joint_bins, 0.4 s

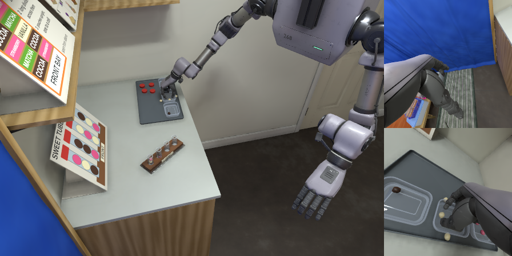R joints -32 45 74 16 -24 61, 219 -650 40, -7 7 -99, 71 -70 -10, 12, tips 15 27 125, 22 65 126, 5 43 74, -11 40 66, -27 38 59. L joints 4 14 127 11 -93 8, 457 313 314, 0 0 -100, -100 0 0, 96, tips 15 12 123, 26 -105 124, 5 -106 125, -16 -106 122, -40 -102 103. Torso joints 779. Base. Camera 1023 394 1040, -50 -52 -70, -72 69 0

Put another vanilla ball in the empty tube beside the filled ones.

138 121 117 131 131 115 32 128 128 128 128 128 128 128 128 128 128 128 128 128 128 128 128 128 128 128 128 128 255 128 128 128 128 128 128 128 128 128 128 128 128 128 128 128 128 128 128 128
